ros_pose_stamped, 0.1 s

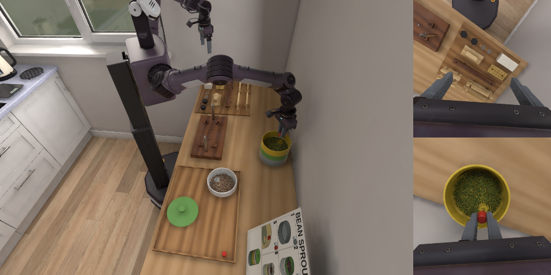R 549 -495 160, 0 1 -100, 4 100 1, 17. L 383 108 373, 0 0 -100, 0 100 0, 110. Base. Camera 10 -1100 956, 18 66 -73, 94 -33 -7
right_pose: {position: {x: 0.5492, y: -0.4951, z: 0.1595}, orientation: {x: -0.019, y: -1.000, z: -0.003, w: 0.002}}
right_gripper: {position: 0.0167}
left_pose: {position: {x: 0.3834, y: 0.1075, z: 0.3726}, orientation: {x: 0.000, y: -1.000, z: -0.001, w: 0.001}}
left_gripper: {position: 0.1100}
base: {forward: 0.0000, left: 0.0000, turn_left: 0.000}

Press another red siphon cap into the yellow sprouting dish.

right_pose: {position: {x: 0.5586, y: -0.4918, z: 0.1522}, orientation: {x: -0.014, y: -1.000, z: -0.001, w: -0.001}}
right_gripper: {position: 0.0004}
left_pose: {position: {x: 0.3836, y: 0.1078, z: 0.3725}, orientation: {x: 0.000, y: -1.000, z: -0.001, w: 0.000}}
base: {forward: 0.0001, left: 0.0001, turn_left: 0.000}
